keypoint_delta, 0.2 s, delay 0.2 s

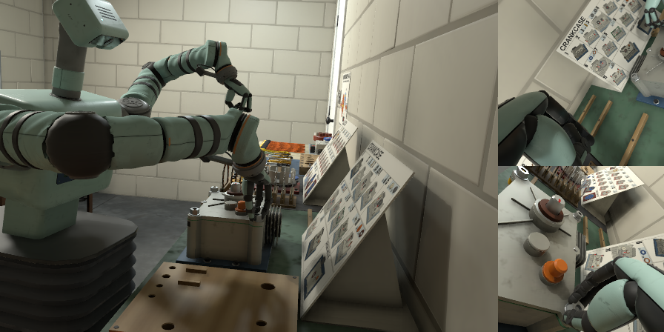R 29 264 888, 0 100 0, 56 0 83, 8, tips 13 28 104, 18 46 104, 4 53 105. L -24 98 1287, 0 100 0, -89 0 46, 0, tips 18 -37 67, 14 -40 105, 5 -37 62. Camera 1241, 1 18 98, 100 -6 0

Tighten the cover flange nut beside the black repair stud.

R500500499505500508496500494t505534481i499484493m500484492 L500500499t500500500i500500500m500500500
